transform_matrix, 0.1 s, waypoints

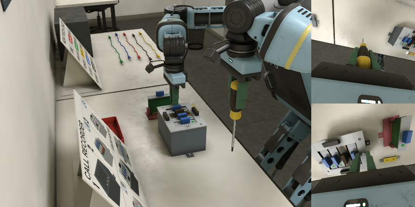R 479 -65 125, 0 0 -100, 1 -100 0, 18. L 436 313 312, -1 0 -100, 1 -100 0, 29. Base. Camera 794 965 702, -20 -85 -48, -97 25 -4
right matrix: 1.000 0.006 0.001 0.479 0.006 -1.000 -0.003 -0.065 0.001 0.003 -1.000 0.125; gripper: 0.018
left matrix: 1.000 0.010 -0.005 0.436 0.010 -1.000 0.000 0.313 -0.005 0.000 -1.000 0.312; gripper: 0.029
base: 0.000 0.000 0.000

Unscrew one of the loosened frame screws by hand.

right matrix: 1.000 0.005 -0.006 0.479 0.005 -1.000 0.005 -0.065 -0.006 -0.005 -1.000 0.121
left matrix: 1.000 0.016 0.000 0.435 0.016 -1.000 0.003 0.313 0.000 -0.003 -1.000 0.313; gripper: 0.000
base: -0.001 0.000 0.000
